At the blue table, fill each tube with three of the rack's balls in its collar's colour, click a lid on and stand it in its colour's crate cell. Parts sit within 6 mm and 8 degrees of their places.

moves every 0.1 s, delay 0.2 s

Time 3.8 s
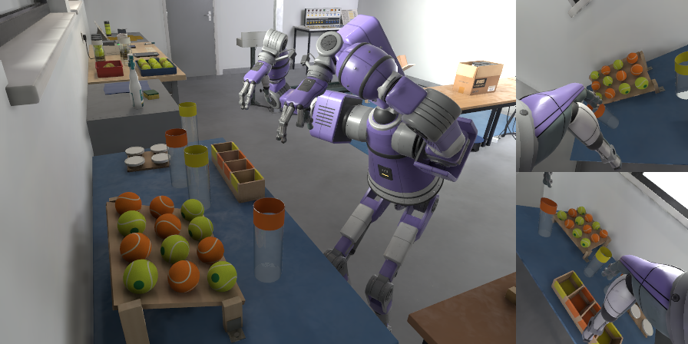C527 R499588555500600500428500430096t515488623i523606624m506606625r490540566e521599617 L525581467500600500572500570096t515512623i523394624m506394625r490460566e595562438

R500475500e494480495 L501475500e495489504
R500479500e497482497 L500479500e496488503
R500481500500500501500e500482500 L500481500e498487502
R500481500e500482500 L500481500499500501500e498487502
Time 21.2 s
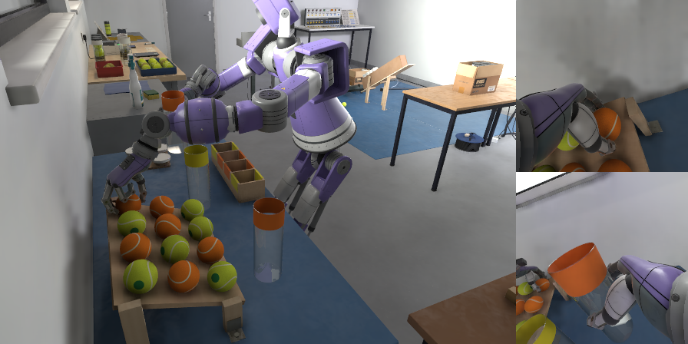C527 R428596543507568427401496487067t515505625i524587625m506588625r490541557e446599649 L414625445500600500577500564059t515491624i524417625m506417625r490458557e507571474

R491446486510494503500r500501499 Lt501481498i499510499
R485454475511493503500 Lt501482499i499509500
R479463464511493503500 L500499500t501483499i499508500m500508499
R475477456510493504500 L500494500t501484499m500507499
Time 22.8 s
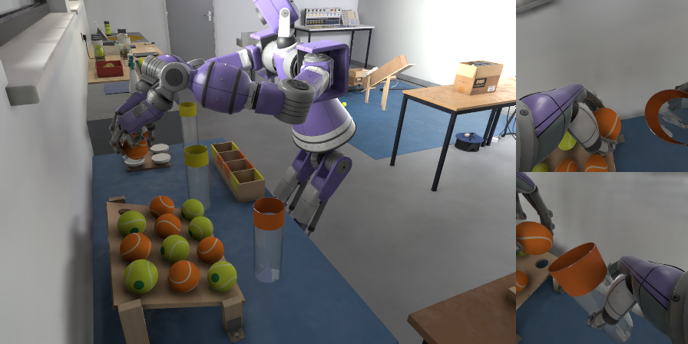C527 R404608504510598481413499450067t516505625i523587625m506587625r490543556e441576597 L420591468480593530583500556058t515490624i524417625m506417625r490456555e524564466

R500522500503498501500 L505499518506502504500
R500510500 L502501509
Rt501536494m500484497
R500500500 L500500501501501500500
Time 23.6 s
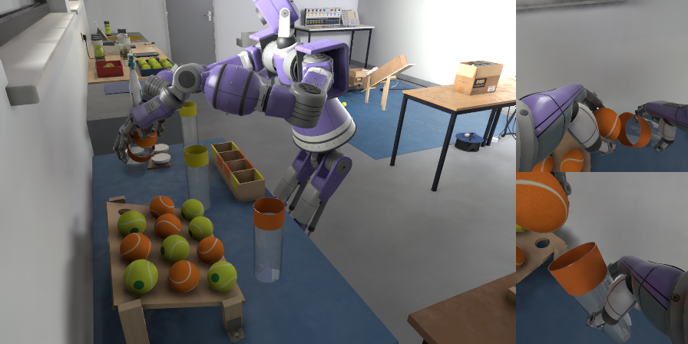C527 R405618504508599487415500447067t516505624i523587625m506587625r490543556e442579596 L422590477475588540585500553058t515490624i524417625m506417625r490456555e528565464

Rt501531497i500484499 L495508510
L492514516500498500500
Ri499484499 L490518519
Rt502533496i499483499 L490516518
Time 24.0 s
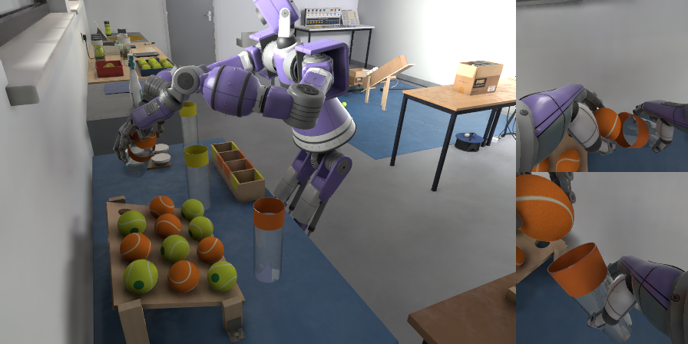C527 R405618504508599487415500447068t515504625i524587625m506587625r490543556e442579596 L420593480475588540584500554058t515490624i524417625m506417625r490456555e527566465

Rt502535495i498482499m499484497 L492512512t501489500i500506500m500505500
Rt502536495 L496506506t500496500i500502500m500502500
Ri499481498 Lt500501500i500499500m500499500
Lt500501500i500499500
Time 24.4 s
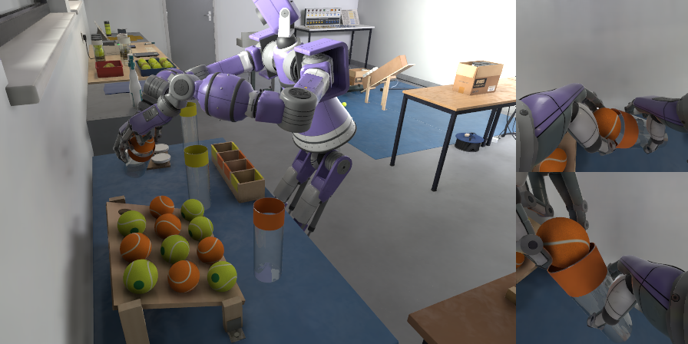C527 R404618504508599487415500447068t515505625i523587625m506587625r490543556e442579596 L416599486474588539584500555059t515491624i524417626m506417626r490456555e523569466

Lt500501500i500498500m500498500
Lt500502500i500498500m500498500
Lt500505500i500494500m500494500r500501502
Lt500508500i500492500m500492500r500502505
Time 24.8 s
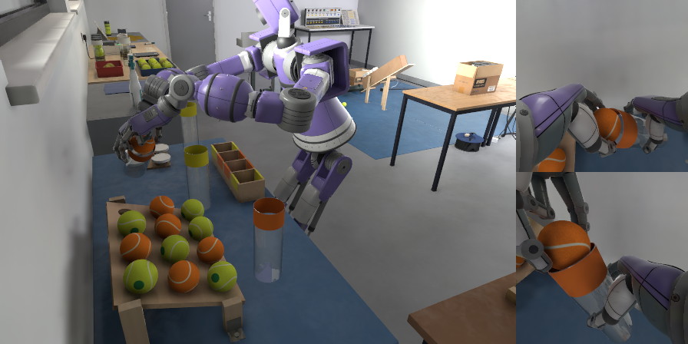C527 R405618504508599487415500447067t515504625i524586625m506587625r490543556e442579596 L416599486474588539584500555064t515493624i524415626m506415626r490456555e523569466

Lt500506500r500503506
Lt500503500r500502507
L500500499r500501505
L503496496r500500504
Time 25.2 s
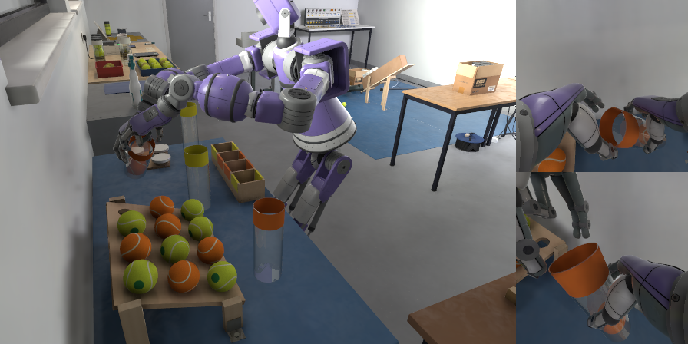C527 R404618504508599487415500447067t515504625i524586625m506587625r490543556e442579596 L416599486474588539584500555078t515500624i524407626m506407626r490460562e523568466

L506492491t500499500
L511489482498500498500
Rt504536494m500484497 L515490474495500496500
L517499468490501494500
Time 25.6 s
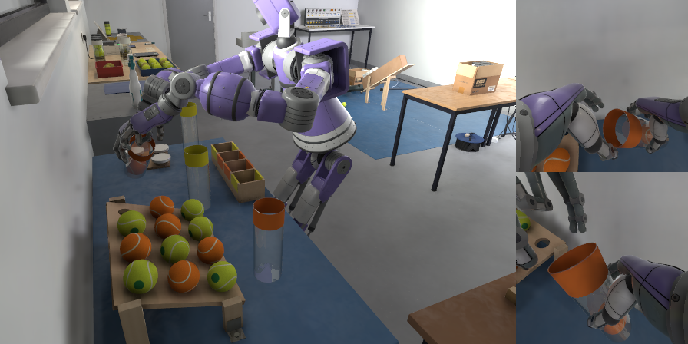C527 R405618504508599487415500447067t515504625i524586625m506587625r490543556e442579596 L419596482475589538584500555078t515500624i524407626m506407626r490460566e525567465

L517512467486501491500e506494498
Rt502535495i498482498 L517518466484501490500e505494498
Rt501533496i498483499m499486498 L516519466484501490500e504497499
Rt501530497i499485499m500487498 L515519469485501490500e502498499
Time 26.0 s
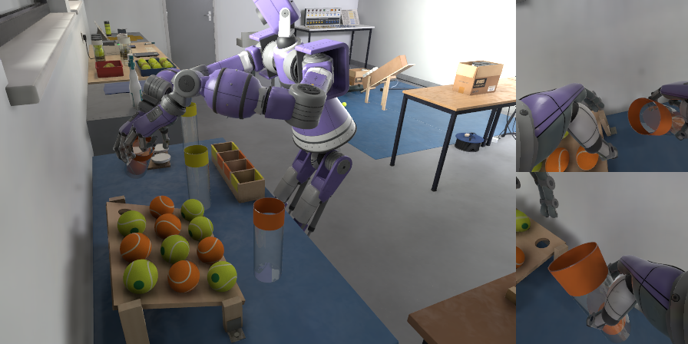C527 R405618504508599487415500447067t516504624i524587625m506587625r490543556e442579596 L427599467486597522584500554078t515500624i524407626m506407626r490460566e529565464

Rt501528497i499486499m500488498 L514517472486500491500e501500500
L511514479490500493500e501502500
Rt501527498 L506507487494500496500e501500500
Rt501526498m500488498 L503504494497500498500
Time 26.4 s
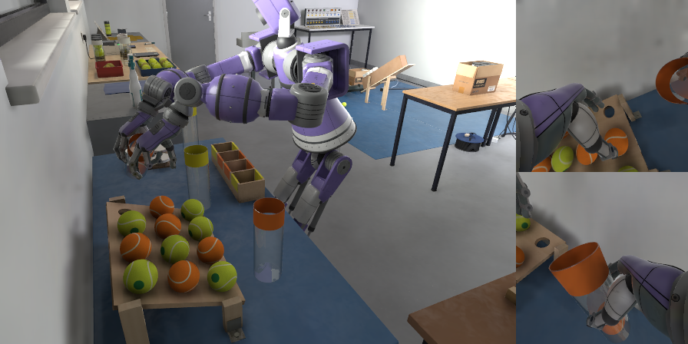C527 R404618504508599487415500447068t516505624i523587625m506587625r490543556e442579596 L433606455498600503585500553078t515500624i524407626m506407626r490460566e530565464

hold
Rt501529497
hold
Rt501531497i499485499m500487498 L500501501
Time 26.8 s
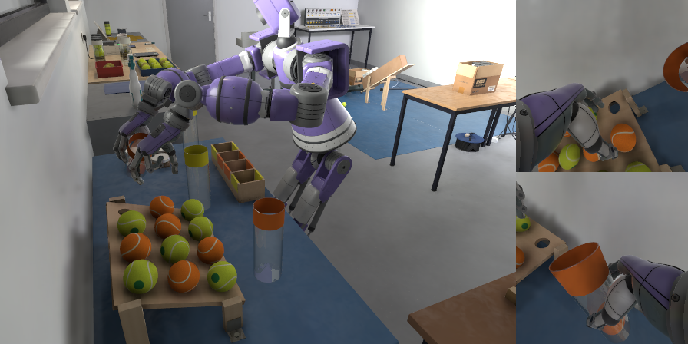C527 R405618504508599487415500447068t516504624i523587625m506587625r490543556e442579596 L434607453500600500585500553078t515500624i524407626m506407626r490460566e530564464

L500505501
L500511500
L500521499
L500529499
L500534500
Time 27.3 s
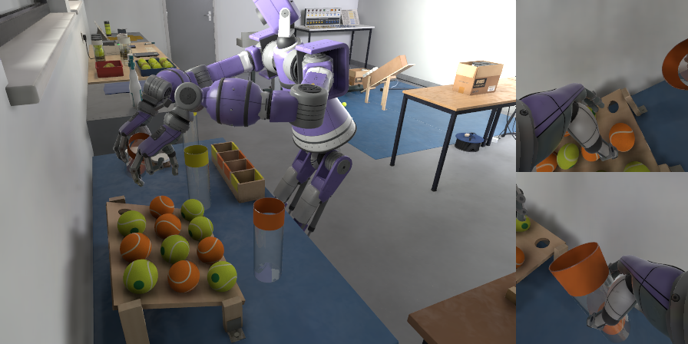C527 R405618504508599487415500447068t516504624i523587625m506587625r490543556e442579596 L434610453500600500585500553078t515500624i524407626m506407626r490460566e530566464

L500535501
L500532501
L500527500
L500520500
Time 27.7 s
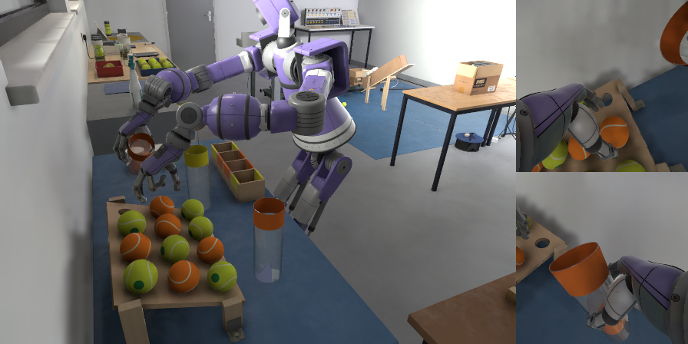C527 R405618504508599487415500447068t516504624i523587625m506587625r490543556e442579596 L434625453500600500585500553078t515500624i524407626m506407626r490460566e530572465

L500513500
L500507500
hold
hold
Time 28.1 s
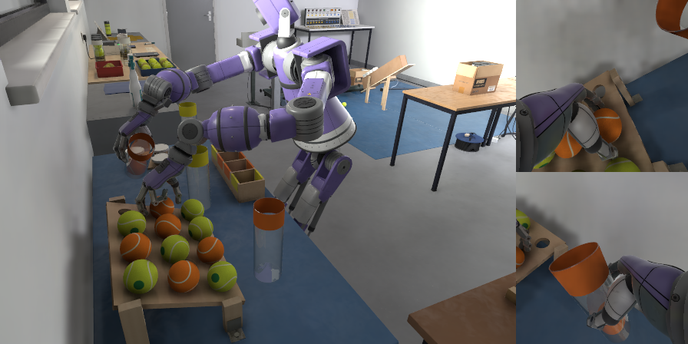C527 R405618504508599487415500447068t516504624i523587625m506587625r490543556e442579596 L434632453500600501585500553078t515500624i524407626m506407626r490460566e529574465

Lt500497500i500502500m500503500
Lt500491500i500507500m500508500
Lt500489500i500511500m500511500
Lt500496500i500501500m500502500
Lt501486499i499505500m500506499r500500498
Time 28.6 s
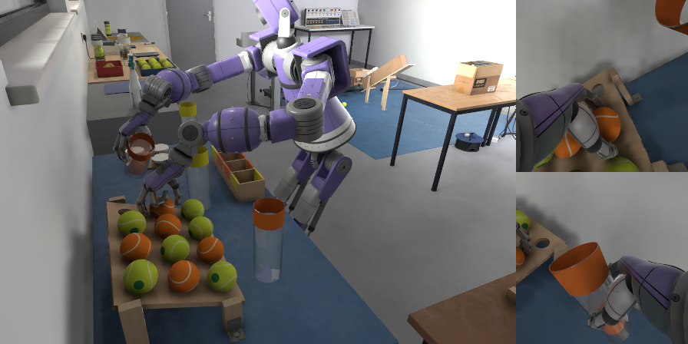C527 R405618504508599487415500447068t516504624i523587625m506587625r490543556e442579596 L434633453500600500585500553067t515494624i524412626m506412626r490460566e530574465

Lt502473497i499511500m500511498r500500497
Rt500531497i500485499 L500499500t502467494i499516499m500516497
L500494500r500500497e500494499
L500487500t502468493i499518498m499519496r500500497
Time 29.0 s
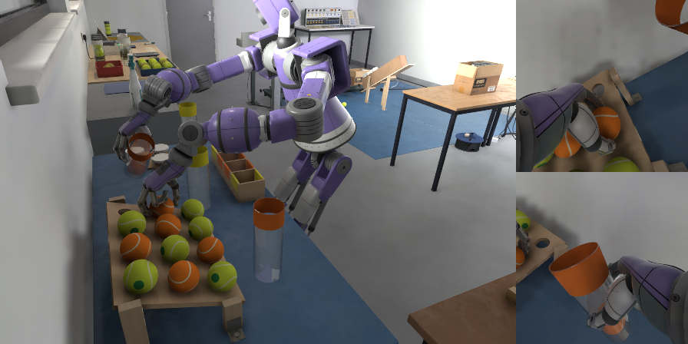C527 R405618504508599487415500447068t516504624i523587625m506587625r490543556e442579596 L434633453500600500585500553058t515488624i524415626m506415625r490460564e530574465

Rm499486498 L500475501t502472494i499517498m499517496
Rt502532496i499484499 L499465502t502477496i499513499m500513498r500499497
L497459506502500502500t501483497i499509499m500509498
Rt503533496m499485497 L494457513506500504500t500488499i499506500m500507499r500499497
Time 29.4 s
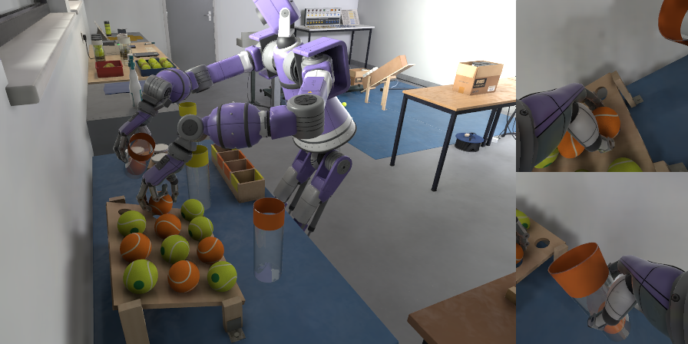C527 R404618504508599487415500447068t514504624i524587625m507587625r490543556e442579596 L434625453500600500585500553055t515487624i524417626m506417625r490459560e530570465

L491460520510499506500t500492499i499504499m500505499r500499497
L488464526514499508500t500493500i500503500m500504500
L486465530515499510500r500499499e497493500
Rt503532496i498484499m500486498 L487468530515499510500t501488499i500505500m500506499e497493500
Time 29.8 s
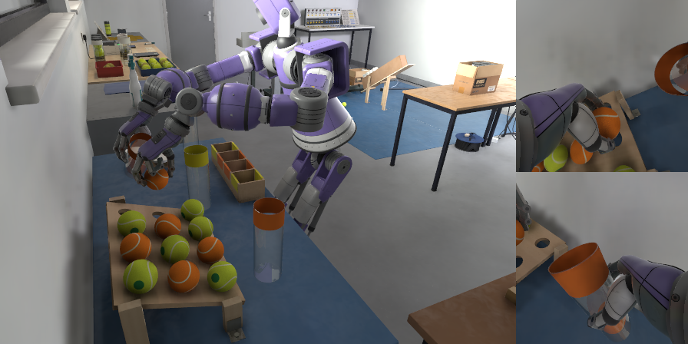C527 R405618504508599487415500447068t515504624i524587625m506587625r490543556e442579596 L430608460493599511584500554058t515489624i524416625m506416625r490458557e530566464

L487471529515499509500t501482498i499508500m500509499e497495500
L487477528514499509500t502477497i499511500m500512498
L486487526511499507500i499511499
Rt502531497i499484499 L488498522506499504500
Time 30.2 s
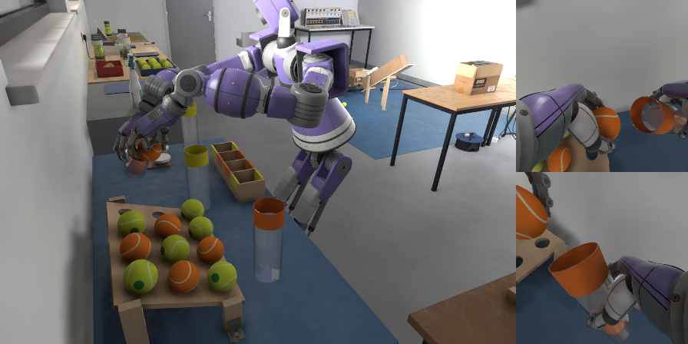C527 R405618504508599487415500447068t516504624i524587625m506587625r490543556e442580596 L424594474479592532583500555058t515489624i524416626m506416625r490457556e529565464

L488508520503500502500t501479497
L489513517t501481497i499508499m500509498
L491514514t501483498i499507500
L494510509t501485499m500507499
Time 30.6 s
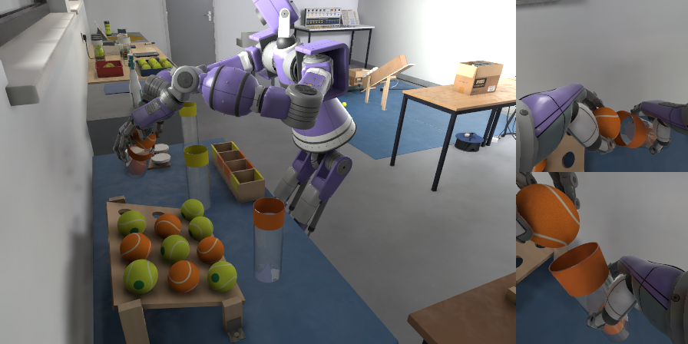C527 R405618504508599487415500447068t516504624i524587625m506587625r490543556e442579596 L419594483474588539583500556056t515488624i524417625m507417625r490457556e525567466

L497506505t501487499i499506500
Rt502533496
Lt501486499
Lt501485499
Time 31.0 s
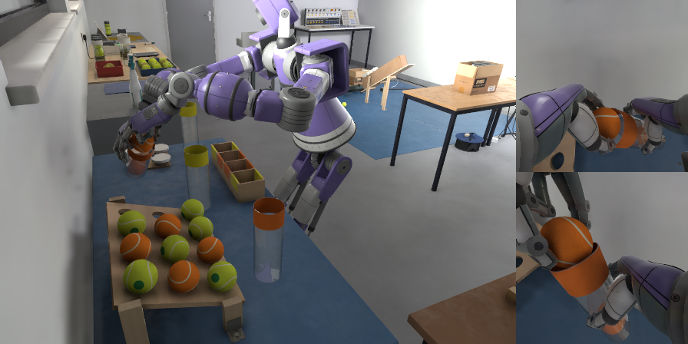C527 R405618504508599487415500447068t516504624i524587625m506587625r490543556e442579596 L416598487474588539583500556057t515489625i524417626m507417625r490457556e523568466

Lt501488499i500505500m500506499
Lt500496500i500502500m500502500
Lt500501500i500499500m500499500
L500500500t500501500i500499500m500499500
Lt500501500i500498500m500498500
Lt500502500i500498500m500498500
Lt500506500i500494500m500495500r500501501
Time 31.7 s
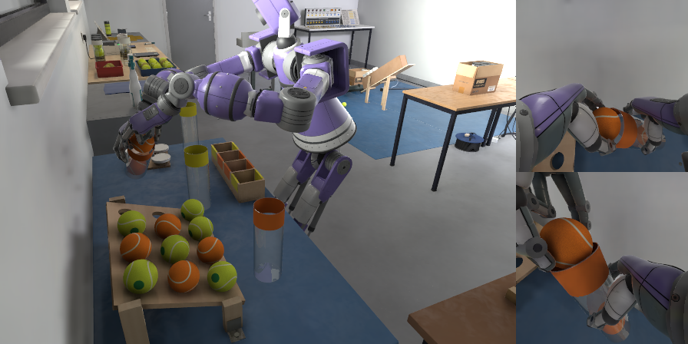C527 R405618504508599487415500447068t516504624i524587625m506587625r490543556e442579596 L416598486474588539583500556062t515491625i524415626m506415626r490457556e523568466

Lt500509500i500492500m500492500r500501505
Lt500507500i500495500m500494500r500501505
Lt500503500r500501506
Lr500501505
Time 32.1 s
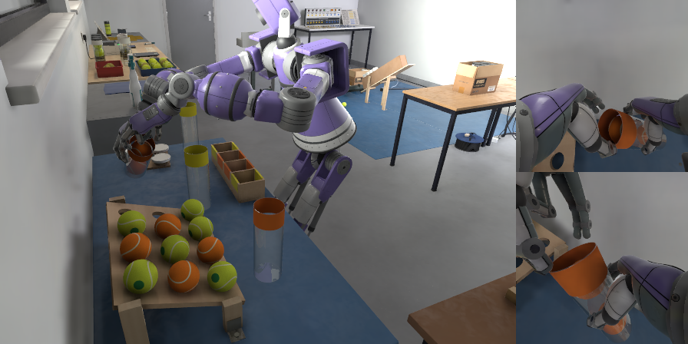C527 R404618504508599487415500447068t515504624i524587625m506587625r490543556e442580596 L416598487474588539583500556076t515499625i524408626m507408626r490458559e523568466

L502496497r500501504
L505492492
L510488484499499499500
L515486477499497498500r500500501
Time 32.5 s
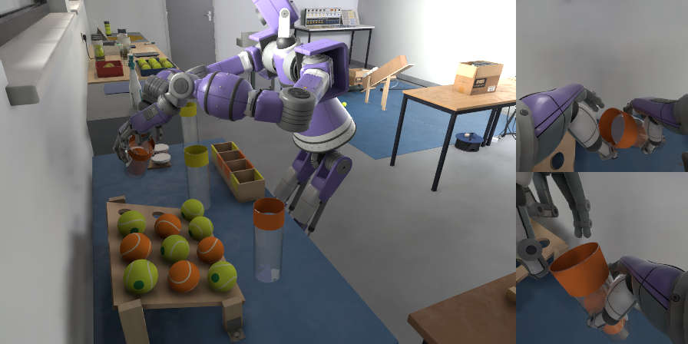C527 R404618504508599487415500447068t515504624i524587625m506587625r490543556e442580596 L417597486474588539583500556078t514500625i524407626m507407626r490460565e524568466

L517492471497492496500e512490496
L517501466494488493500e509491497
L516509465493486491500e507493498
L515512465494486491500
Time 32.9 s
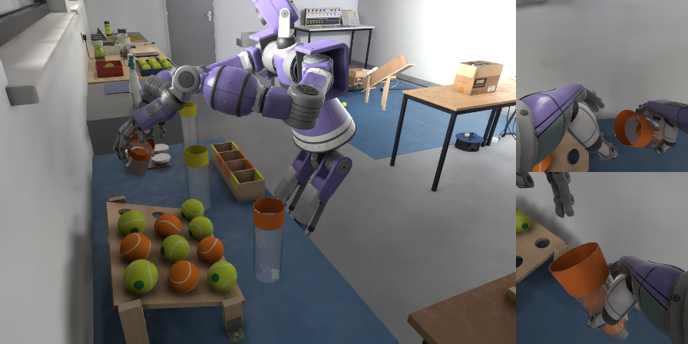C527 R405618504508599487415500447068t515504624i524587625m506587625r490543556e442579596 L423593475475591534578498562078t514500625i524407626m507407626r490460566e529564464

L516511464493486491500
L516512464493486491500
L516512464493486491500
L516513464493486491500
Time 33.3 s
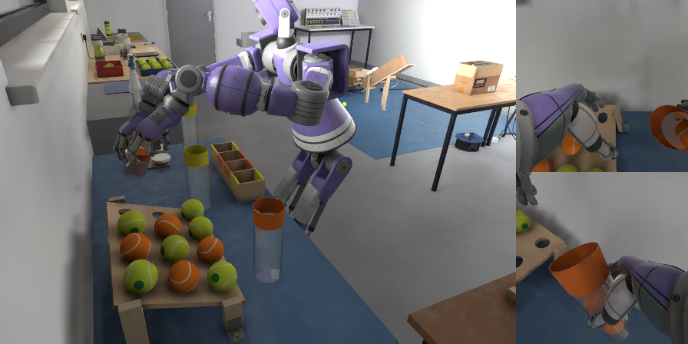C527 R405618504508599487415500447068t515504624i524587625m506587625r490543556e442580596 L430598459481596520564496577078t514500625i524407626m507407626r490460566e530563464

L516512465493486492500
L516512466494486492500
L514511468494487492500
L511510472494489493500e492497502
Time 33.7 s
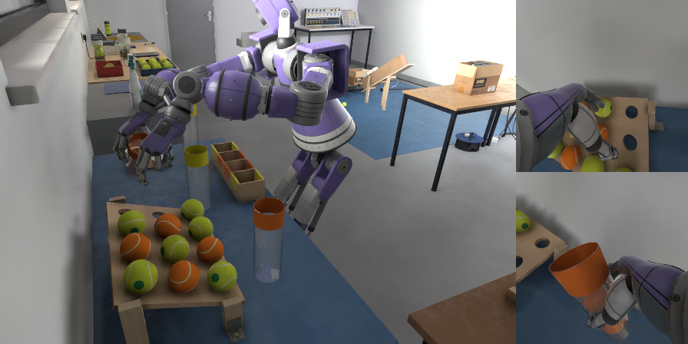C527 R405618504508599487415500447068t515504624i524587625m506587625r490543556e442580596 L437603443491599508545497589078t514500625i524407626m507407626r490460566e528564464

L508507480496492495500
L506503488497495497500
L503501495
hold
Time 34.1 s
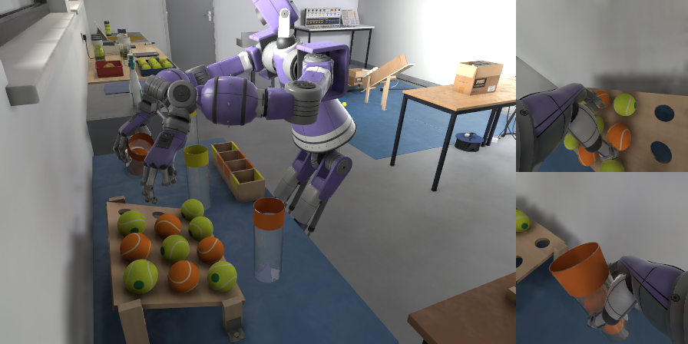C527 R404618504508599487415500447068t515504624i524587625m506587625r490543556e442580596 L442607432499600501532500595078t514500625i524407626m507407626r490460566e526563465

hold
L500505500
L500511500
L500520500
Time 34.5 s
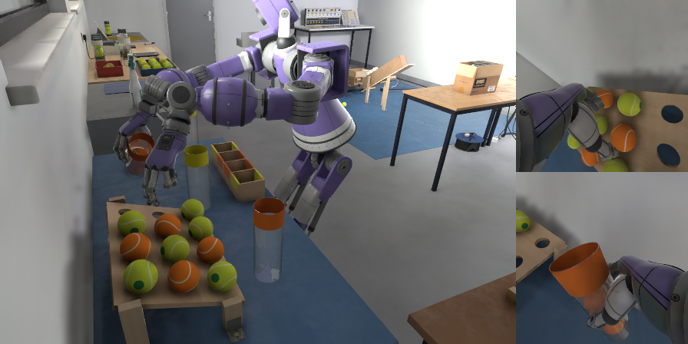C527 R405618504508599487415500447068t515504624i524587625m506587625r490543556e442579596 L442607431500600500531500595078t514500625i524407626m507407626r490460566e526563465

L500529499
L500534500
L500535500
L500531500
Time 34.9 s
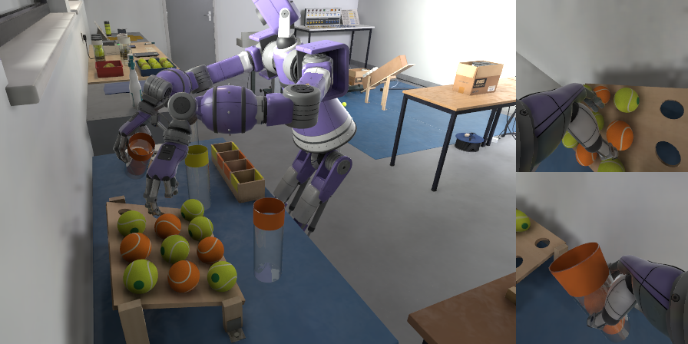C527 R405618504508599487415500447068t515504624i524587625m506587625r490543556e442580596 L442617431500600500531500595078t514500625i524407626m507407626r490460566e526568465

L500528500
L500521500500500500500
L500513500
L500506500
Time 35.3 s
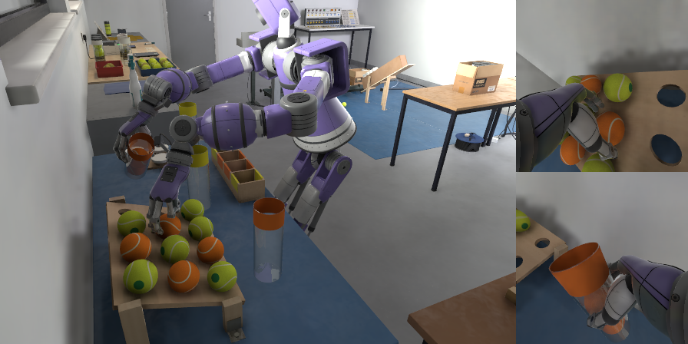C527 R405618504508599487415500447068t515504624i524587625m506587625r490543556e442580596 L442630431500600500531500595078t514500625i524407626m507407626r490460566e525573466

L500502500
hold
Lt501499500i500501500m500502500
Lt501493500i500507500m500508500
Lt500489500i500511500m500512500
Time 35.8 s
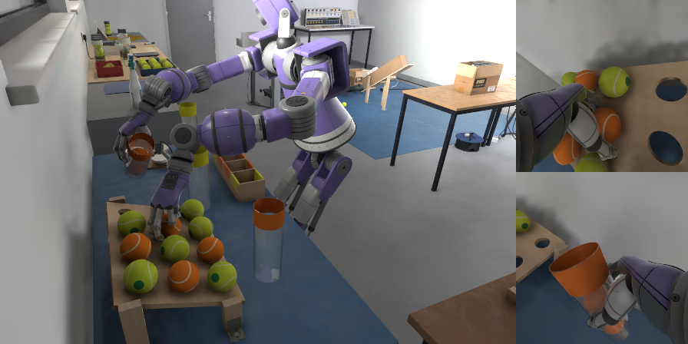C527 R405618504508599487415500447068t515504624i524587625m506587625r490543556e442580596 L442632431500600500531500595078t515500625i524407626m507407626r490460566e525573466

Lt500490500m500505500
Lt500497500i500504500m500505500
Lt500496500i499502500m500503499
Lt501483499i499508499m500510498r500500497
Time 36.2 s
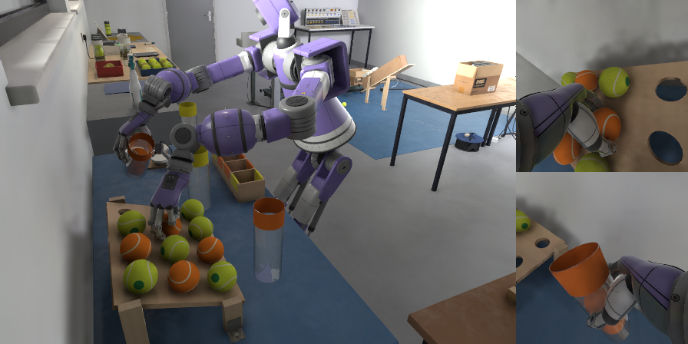C527 R405618504508599487415500447068t515504624i524587625m506587625r490543556e442580596 L442632431500600500531500595062t515492625i524416626m507415626r490460566e525573466

Lt502470496i498514499m499514497
L500499500t502467494i499515498m499515496r500500497
L500493500t502466493i499517498m500518496r500500497
Rt503533496m499485497 L501484500t502470494e501490498
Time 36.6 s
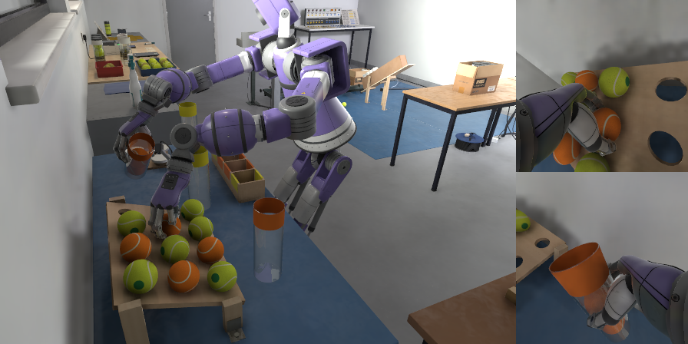C527 R405618504508599487415500447068t515504624i524587625m506587625r490543556e442580596 L442632431500600500531500595058t515490625i524417626m506417625r490460564e525573466

L502470501t501476496i499513499m500514498r500500497
L504460504t500482498i499510499m499511499r500499497
L515459514503499502500t500487499i499507499m500508499
L527464524506497504500t500491499i499505499m500506499r500499497
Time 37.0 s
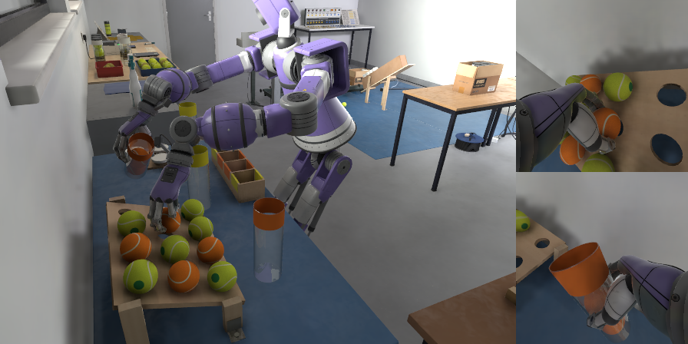C527 R404618504508599487415500447068t516504624i523587625m506587625r490543556e442579596 L443623431500600500531500595055t515489625i524419625m506419625r490459560e527568465

L537471531507496506500t500493500i500503500m500505499
L538478535508496506500t500494499i500502500m500504499r500499498
L533480540509496507500t500491499i500503500
L524478542510497508500t500485499i499506500m500507499r500499500
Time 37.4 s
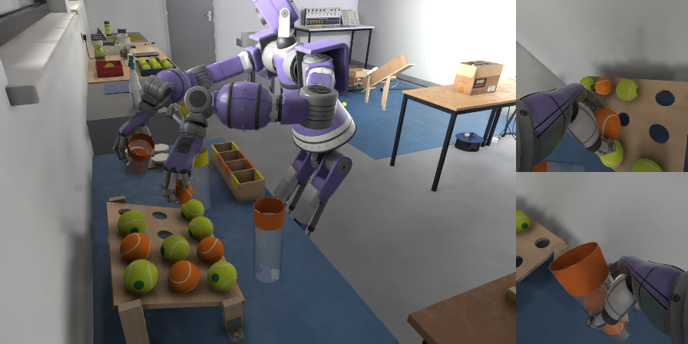C527 R405618504508599487415500447068t516504624i523587625m506587625r490543556e442579596 L454609442492599507527496596058t515491625i524418625m506418625r490458557e543564462

L509480537508504507500t501482499i499508500m500509499
L494484529505511507500e509493500
L481487524503516508500i499508499r500500499
L472488520503518508500t501485499m500509498
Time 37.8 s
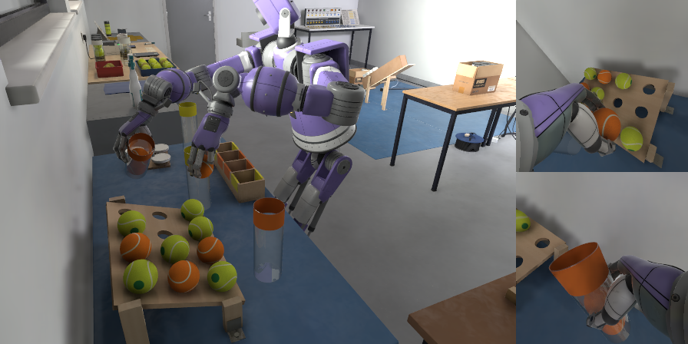C527 R405618504508599487415500447068t516504624i523587625m506587625r490543556e442579596 L461600459482597518530488595058t515491624i524418626m506418626r490457556e552562462

L465488519502518507500t501486499i499507499m500508498
Rt501533496 L460489518501518508500t501487499
L456488518502518509500i500505500m500507499
L456489517502518508500t500488499m500506499
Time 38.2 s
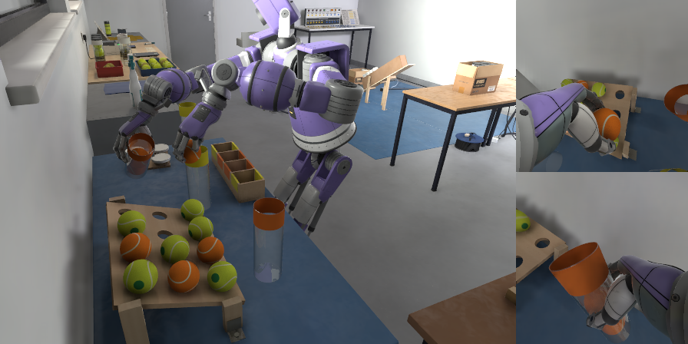C527 R405618504508599487415500447068t516504624i523587625m506587625r490543556e442579596 L449595468477594526554490583057t515491624i524419625m506419625r490457556e546562462

L457490518501518508500
L460492518501517508500
L466498517501513507500t500487500m500507499
L473505516501509505500
